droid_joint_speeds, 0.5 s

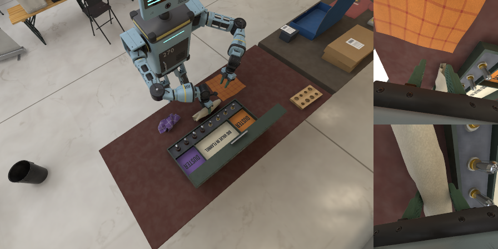R joints 82 14 -88 77 -118 78 -25, 526 -43 862, 17 0 -99, 99 0 17, 51. L joints 82 48 -82 102 87 -70 -39, 458 181 923, 0 -34 -94, 100 0 0, 40. Torso joints 494. Base. Camera 1061 -513 2036, -41 21 -89, 60 80 -9

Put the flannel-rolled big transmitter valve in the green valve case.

[0.17, 0.14, 0.10, 0.02, 0.16, 0.12, -0.18, 0.58, 0.00, 0.00, 0.00, 0.00, 0.00, 0.00, 0.00, 0.64, 0.000, 0.000, 0.000, 0.000]
